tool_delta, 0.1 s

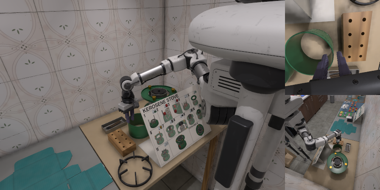R -97 540 756, 0 100 0, -69 0 -73, 22. Base. Camera 671, -2 45 89, 100 5 0

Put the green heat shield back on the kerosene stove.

R500500511500500500500 B500500500
